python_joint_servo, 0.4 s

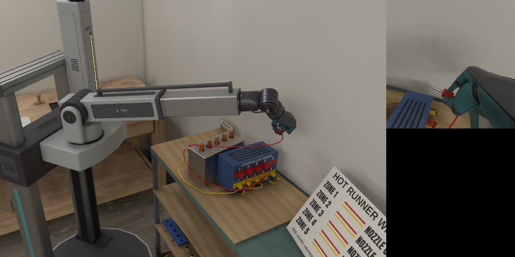R joints -10 99 269 34 -75 -26, 807 269 1139, -23 25 -94, 75 66 -1, 0, tips 16 40 121, 16 63 122, 7 32 70, -8 29 64, -17 31 57. Torso joints 704. Base. Camera 1029 -1101 1884, -35 80 -48, 91 41 1
arm.servo_j([-0.183, 1.731, 0.269, 0.586, -1.316, -0.445])
arm.gripper.move(0.000)
arm.move_thumb(0.016, 0.040, 0.121)
arm.move_index(0.016, 0.063, 0.122)
arm.move_middle(0.007, 0.032, 0.070)
arm.move_ring(-0.008, 0.029, 0.064)
arm.move_little(-0.017, 0.031, 0.057)
torso.move(0.704)
base.move(0.000, 0.000, 0.000)

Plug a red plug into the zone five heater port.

arm.servo_j([-0.167, 1.644, 0.293, 0.641, -1.308, -0.606])
arm.move_thumb(0.022, 0.075, 0.099)
arm.move_index(0.024, 0.022, 0.100)
arm.move_ring(-0.008, 0.029, 0.063)
arm.move_little(-0.016, 0.031, 0.057)
